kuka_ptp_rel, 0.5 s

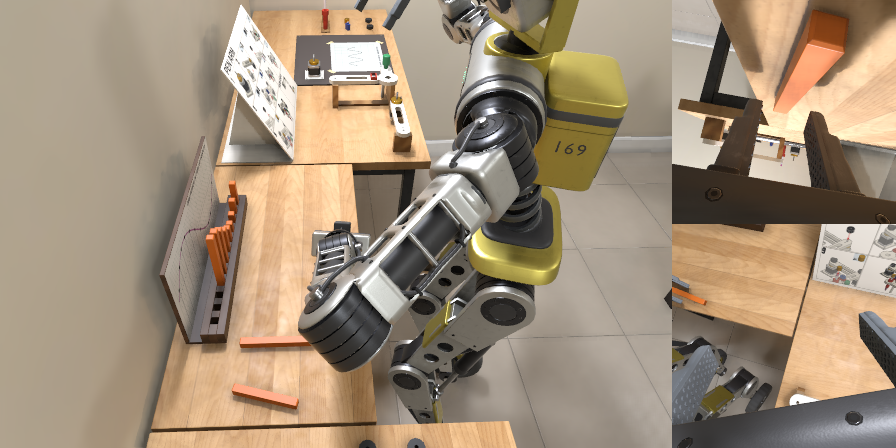R joints 40 62 12 129 -76 111 -172, 335 -279 377, 41 41 -82, 71 -70 1, 110. L joints 60 62 -110 123 -115 10 -19, 294 81 33, 16 -77 -62, 98 20 0, 34. Torso joints 444. Base. Camera 101 781 769, 21 -69 -69, -96 -29 0

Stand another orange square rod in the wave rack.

L: PTP_REL {A1 -0.39, A2 -1.61, A3 -1.71, A4 -2.64, A5 1.14, A6 -2.72, A7 -1.91}
